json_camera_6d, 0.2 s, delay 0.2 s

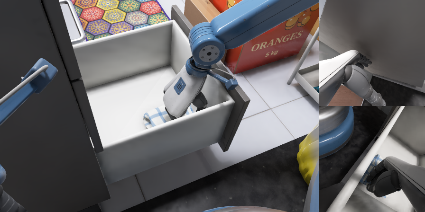R 115 42 884, 40 46 80, -84 54 11, 4, tips 21 54 177, 34 79 178, 9 79 178, -14 57 94, -30 56 85. L -250 125 378, -2 60 80, 93 31 -21, 136, tips 21 16 175, 30 -149 177, 6 -149 178, -18 -150 173, -40 -147 146. Camera 911, 2 -60 -80
{"right": {"position": [0.115, 0.042, 0.884], "rotation": [0.379, 0.709, -0.594, -0.837, 0.537, 0.108], "gripper": 0.004, "thumb": [0.021, 0.054, 0.177], "index": [0.034, 0.079, 0.178], "middle": [0.009, 0.079, 0.178], "ring": [-0.014, 0.057, 0.094], "little": [-0.030, 0.056, 0.085]}, "left": {"position": [-0.250, 0.125, 0.378], "rotation": [0.373, -0.741, 0.559, 0.928, 0.309, -0.209], "gripper": 0.136, "thumb": [0.021, 0.016, 0.175], "index": [0.030, -0.149, 0.177], "middle": [0.006, -0.149, 0.178], "ring": [-0.018, -0.150, 0.173], "little": [-0.040, -0.147, 0.146]}}

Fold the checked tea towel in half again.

{"right": {"position": [0.109, 0.017, 0.874], "rotation": [0.379, 0.709, -0.595, -0.836, 0.538, 0.108], "gripper": 0.004, "thumb": [0.021, 0.054, 0.177], "index": [0.034, 0.079, 0.178], "middle": [0.009, 0.079, 0.178], "ring": [-0.014, 0.057, 0.095], "little": [-0.029, 0.056, 0.085]}, "left": {"position": [-0.250, 0.126, 0.378], "rotation": [0.373, -0.740, 0.559, 0.928, 0.309, -0.210], "gripper": 0.136, "thumb": [0.021, 0.016, 0.175], "index": [0.030, -0.149, 0.177], "middle": [0.006, -0.149, 0.178], "ring": [-0.018, -0.150, 0.173], "little": [-0.040, -0.147, 0.146]}}
